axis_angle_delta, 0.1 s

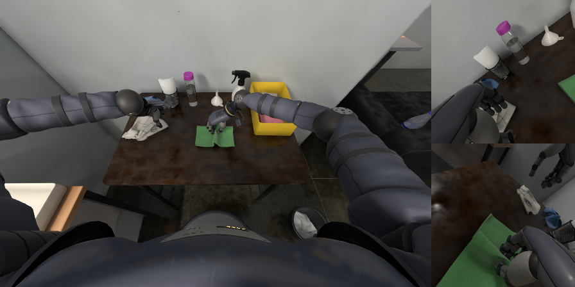R 562 -5 717, 0 -1 -100, -1 100 -1, 6, tips 16 39 122, 21 61 125, 4 60 124, -13 57 121, -28 59 109. L 544 240 823, 0 0 -100, -100 -9 0, 40, tips 15 -19 124, 21 -74 125, 4 -74 125, -13 -75 122, -27 -76 110. Base. Head 0 57. Camera 120 0 1300, 54 0 -84, 0 -100 0

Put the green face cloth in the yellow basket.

right position: -0.1 0.0 2.2; rotation: 0.07 0.96 0.28 0.2; gripper: 0.0; thumb: 0.1 1.3 -0.5; index: 0.0 -1.1 -0.3; middle: 0.0 -0.3 -0.1; ring: 0.0 -0.1 0.0; little: 0.0 -0.1 0.0
left position: 0.0 0.0 0.0; gripper: 4.0; thumb: 0.0 0.0 0.0; index: 0.0 0.0 0.0; middle: 0.0 0.0 0.0; ring: 0.0 0.0 0.0; little: 0.0 0.0 0.0
base: 0.0 0.0 0.0
